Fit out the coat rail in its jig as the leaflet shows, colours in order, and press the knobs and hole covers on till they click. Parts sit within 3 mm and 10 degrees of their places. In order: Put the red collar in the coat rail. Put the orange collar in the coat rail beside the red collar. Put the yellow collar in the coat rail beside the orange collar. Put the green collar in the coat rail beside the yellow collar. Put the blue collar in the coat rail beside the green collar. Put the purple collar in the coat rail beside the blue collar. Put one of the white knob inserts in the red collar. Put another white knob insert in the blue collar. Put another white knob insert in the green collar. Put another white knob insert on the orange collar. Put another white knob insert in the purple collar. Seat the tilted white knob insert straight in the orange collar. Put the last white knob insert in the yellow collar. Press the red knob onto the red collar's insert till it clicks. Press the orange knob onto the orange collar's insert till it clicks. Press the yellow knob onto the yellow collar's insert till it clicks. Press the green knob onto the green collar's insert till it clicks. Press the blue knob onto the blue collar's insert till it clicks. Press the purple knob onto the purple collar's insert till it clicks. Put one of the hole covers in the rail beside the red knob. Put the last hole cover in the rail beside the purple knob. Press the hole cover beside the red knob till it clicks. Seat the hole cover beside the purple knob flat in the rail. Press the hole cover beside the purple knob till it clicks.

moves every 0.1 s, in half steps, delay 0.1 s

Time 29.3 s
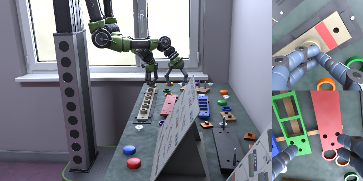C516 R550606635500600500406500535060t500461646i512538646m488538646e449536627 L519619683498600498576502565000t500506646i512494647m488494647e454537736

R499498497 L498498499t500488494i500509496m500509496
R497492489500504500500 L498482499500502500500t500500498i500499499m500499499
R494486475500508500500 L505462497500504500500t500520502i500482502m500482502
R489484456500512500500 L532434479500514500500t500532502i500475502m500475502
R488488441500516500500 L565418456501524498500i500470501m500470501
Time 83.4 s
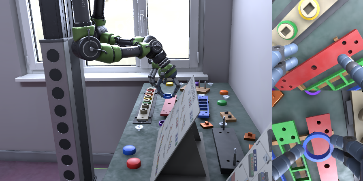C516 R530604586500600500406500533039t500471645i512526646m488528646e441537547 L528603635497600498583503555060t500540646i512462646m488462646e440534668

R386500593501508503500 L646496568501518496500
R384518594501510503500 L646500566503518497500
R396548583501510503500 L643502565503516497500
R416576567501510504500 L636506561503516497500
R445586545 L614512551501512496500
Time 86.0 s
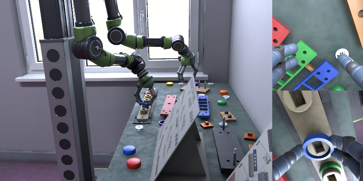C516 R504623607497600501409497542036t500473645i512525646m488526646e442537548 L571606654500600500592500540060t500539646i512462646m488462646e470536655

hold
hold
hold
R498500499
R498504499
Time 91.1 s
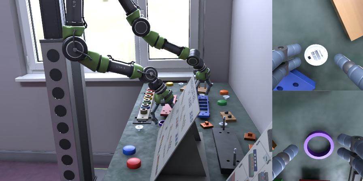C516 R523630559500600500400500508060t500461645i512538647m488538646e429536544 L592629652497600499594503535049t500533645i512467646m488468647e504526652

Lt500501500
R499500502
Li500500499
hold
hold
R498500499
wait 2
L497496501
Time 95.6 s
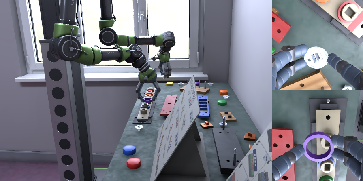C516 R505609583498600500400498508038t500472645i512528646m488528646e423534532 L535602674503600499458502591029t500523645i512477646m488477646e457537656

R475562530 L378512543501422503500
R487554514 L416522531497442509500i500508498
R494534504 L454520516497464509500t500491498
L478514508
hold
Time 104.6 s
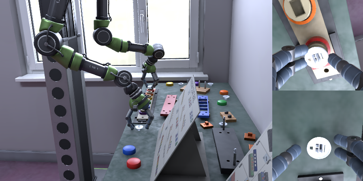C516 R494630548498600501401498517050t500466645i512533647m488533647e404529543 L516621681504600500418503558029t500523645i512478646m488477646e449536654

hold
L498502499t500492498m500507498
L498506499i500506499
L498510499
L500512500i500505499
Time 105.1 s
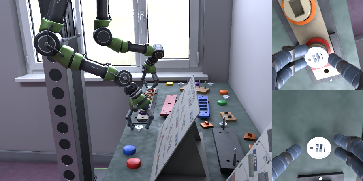C516 R494630548498600501401498517050t500466645i512533647m488533647e404529543 L516621681504600500418503558029t500524645i512478646m488477646e449536654

L500512500t500493498
hold
Lm500506498
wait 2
Rt500504500i500495500m500494499 Lt500495499i500504499m500505499
Rt500511500i500489500m500488499 Lt500499500i500501500m500502500
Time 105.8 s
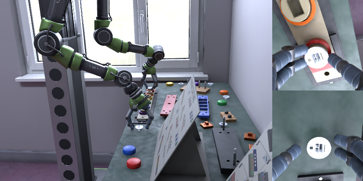C516 R494630548498600501401498517050t500466645i512533647m488533647e404529543 L516623681504600500418503558029t500523645i512478646m488477646e450536654

Rt500503500i500497500m500496499 Lt500501500i500499500m500499500
Rt500502500i500497500m500497500 Lt500502500i500498500m500498500
Rt500504500i500496500m500496500 Lt500503500i500496500m500496500
Rt500504500m500496500 Lt500505500i500495500m500495500
Rt500504500m500496500 Lt500509500i500492500m500492500
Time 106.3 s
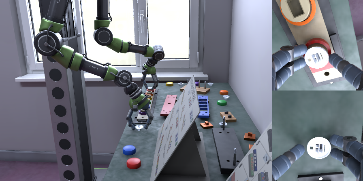C516 R494630548498600501401498517037t500472645i512526647m488526646e404529543 L516623681504600500418503558034t500526646i512475646m488475646e450536654

Lt500507500
Rt500507498i500495499m500495499
Rt500511496i500492497m500492497
Rt500511496i500492497m500492497
Rt500511497i500491497m500490497
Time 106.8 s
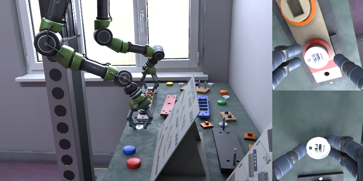C516 R494630548498600501401498517029t500476645i512522647m488523646e404529543 L516623681504600500418503558049t500534646i512468646m488467646e450536654

hold
Rt500511497i500490497m500489497
R500494500 L498498499
R500470500500502500500t500512496 L498484499
R497440501500506500500 L500460500500502500500
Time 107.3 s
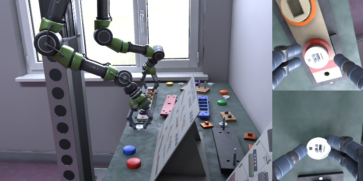C516 R494629548498600501401498517028t500477644i512522646m488522646e404529543 L516623681504600500418503558050t500534646i512467646m488467646e450536654

R497406503500510500500 L508422503503510499500
R496382505498512499500 L517392506504520495500
R497366509499512497500 L538376513507530492500
R495362515499510497500 L561376520508534490500
R492362529501504498500 L587392529506536494500
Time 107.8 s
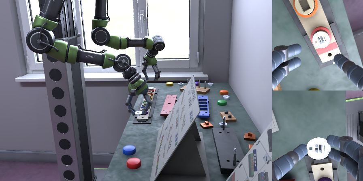C516 R494610549499600500403499523028t500477644i512522646m488522646e398526540 L519606682506600501425504566050t500534646i512467646m488467646e446536653

R489374545500494500500 L610414537504534499500
R482406572500476500500 L625440542502534507500
R478444590500464500500 L627460543500532513500
R479480588500464500500 L610476537497528514500
R480500571500470500500 L583486528497520514500
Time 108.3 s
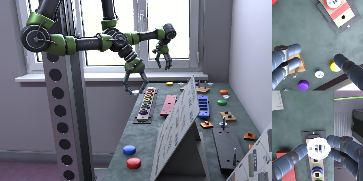C516 R491590561500600500401500512028t500477644i512522646m488522646e396522527 L541592690505600501442501582050t500534646i512467646m488467646e462537656

R487506544 L549492517497512508500
L523496508499506504500
R495502509
hold
hold
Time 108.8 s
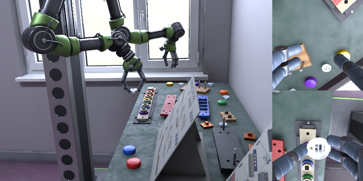C516 R489591568500600500400500502028t500477644i512522646m488522646e402523518 L550591692500600500448500586050t500534646i512467646m488467646e474536659

hold
B501501500
B505509500
B511522499
B518536498
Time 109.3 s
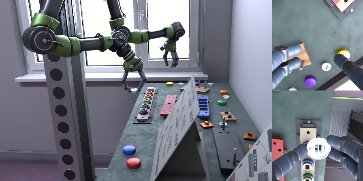C516 R490591569500600500400500502028t500477644i512522646m488522646e403523519 L551590693500600501448500586050t500534646i512467646m488467646e475536660

B524545497
B527549497
B526548498
B521541498
B515529498
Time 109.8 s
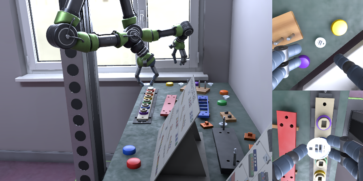C516 R508591592499600499400499503028t500477644i512522646m488522646e418523540 L569592716500600500449500586050t500534646i512467646m488467646e491536680

B508515499
hold
hold
hold
hold
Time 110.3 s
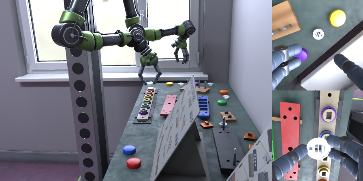C516 R510591595500600500400500503028t500477644i512522646m488522646e423523547 L572590719500600500449500586050t500534646i512467646m488467646e496536687

hold
hold
hold
hold
hold
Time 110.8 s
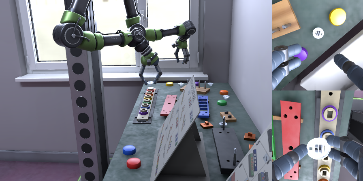C516 R511591596500600500400500503028t500477644i512522646m488522646e423523547 L573591720500600500449500586050t500534646i512467646m488467646e497536687

R496502499 L496500499
R498512499e500514500 L500512500e500512500
R499530502e500530500 L499530502e500530500
R499548502e500546500 L499548502e500546500
R500560500e502554501 L498560499e500554500
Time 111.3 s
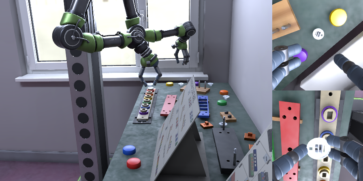C516 R510594596500600500400500503028t500477644i512522646m488522646e423525547 L573594719500600500449500586050t500534646i512467646m488467646e497537687

R498566499e502556501 L498564499e500556500
R498560499e500556500 L498560499e500556500
R498546499e498556499 L498546499e500556500
hold
hold
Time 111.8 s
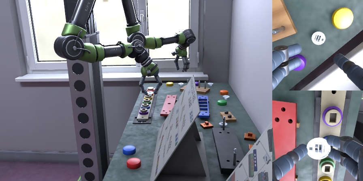C516 R510605596500600500400500503028t500477644i512522646m488522646e423535547 L572605719500600500449500586050t500534646i512467646m488467646e497548687

hold
hold
R484496522 L495520503
R473496546499500502500 L494544504498500499500
R463524562501498504500 L494572506497500497500
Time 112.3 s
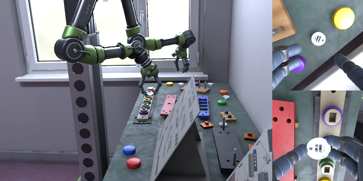C516 R510605597500600500400500503028t500477644i512522646m488522646e424538547 L572607720500600500449500586050t500534646i512467646m488467646e497550687

R464556564500498506500 L496588505497500497500
R472574548500498506500 L497584503497500497500
R483570528 L497568501
R490548511 L498542499
hold
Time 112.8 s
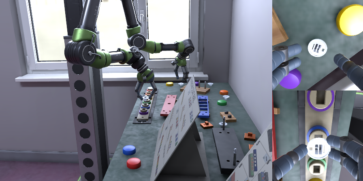C516 R504616607496600499400496502028t500477644i512522646m488522646e436541541 L572622720501600498449502586050t500534646i512467646m488467646e497550688

R497508501502500501500
hold
hold
hold
hold
hold
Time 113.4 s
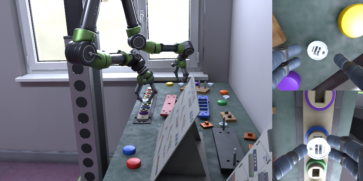C516 R504618607496600500400496502028t500477644i512522646m488522646e436541542 L572624720501600498449503586050t500534646i512467646m488467646e498550688

L496498501
hold
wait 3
R498502499
R499508497503500499500 L498504499
R499512497 L498506499
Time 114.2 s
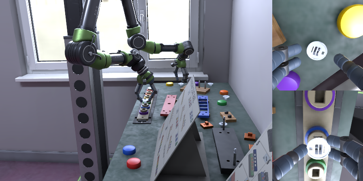C516 R504618607496600500400496502028t500477644i512522646m488522646e436541542 L572624720501600498449502586050t500534646i512467646m488467646e497550688

R499512497 L498510499
R498510499503500499500t500511497m500488496 L498512499
R498508499 L498514499
R498506499 L499514502
R500506500 L499514502
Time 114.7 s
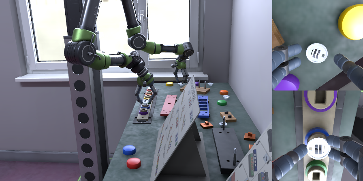C516 R504620607496600502400496502028t500477644i512521646m488522646e436541542 L572626720501600498449502586050t500534646i512467646m488467646e498550688

L497514501
L498514499
L498514499
hold
R498500499
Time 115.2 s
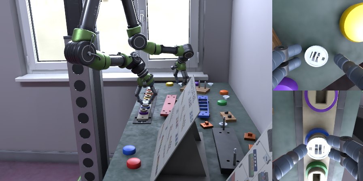C516 R504621607497600502400496502028t500477644i512521646m488522646e436541542 L572629720501600498449502586050t500534646i512467646m488467646e498550688

hold
hold
hold
R497504501
R497508501
R497512501
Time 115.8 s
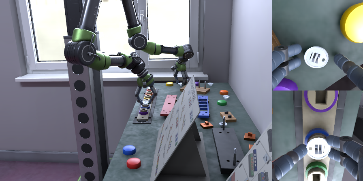C516 R504621607497600502400496502028t500477644i512521646m488522646e436541542 L572630720501600498449502586050t500534646i512467646m488467646e499550688

R498514499
R498514499
hold
hold
hold
